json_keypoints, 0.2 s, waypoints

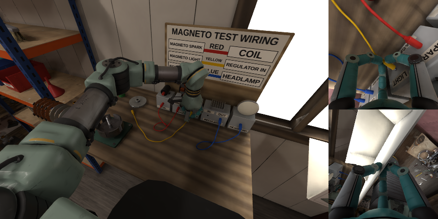R 389 -524 323, 0 0 -100, -100 2 0, 0, tips 0 -11 146, 4 2 146, -5 2 145. L 582 102 33, 6 0 -100, 51 86 3, 8, tips 0 12 133, 9 -5 131, -10 -9 133. Base. Head 23 42. Camera 103 30 507, 69 29 -67, 38 -92 0
{"right": {"points": [389.0, -524.3, 442.5, 398.5, -524.2, 322.5, 378.5, -523.8, 322.6], "thumb": [0.0, -10.8, 145.7], "index": [4.4, 2.2, 145.7], "middle": [-5.0, 2.3, 145.3]}, "left": {"points": [574.8, 101.9, 153.1, 589.2, 113.7, 33.7, 574.8, 89.6, 32.9], "thumb": [0.0, 12.5, 132.8], "index": [8.9, -5.4, 130.5], "middle": [-9.8, -8.8, 133.0]}, "base": [0.0, 0.0, 0.000], "head": [0.395, 0.728]}

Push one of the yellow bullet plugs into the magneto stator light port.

{"right": {"points": [389.1, -524.3, 443.2, 415.8, -524.6, 323.2, 362.0, -523.5, 323.3], "thumb": [0.0, 14.6, 128.7], "index": [-26.6, -15.7, 115.6], "middle": [25.7, -14.9, 116.5]}, "left": {"points": [577.0, 99.6, 164.9, 588.6, 108.3, 45.4, 578.3, 91.2, 44.8], "thumb": [0.0, 8.5, 129.9], "index": [7.0, -4.3, 129.5], "middle": [-5.2, -3.4, 129.0]}, "base": [0.2, 0.0, 0.000], "head": [0.393, 0.727]}
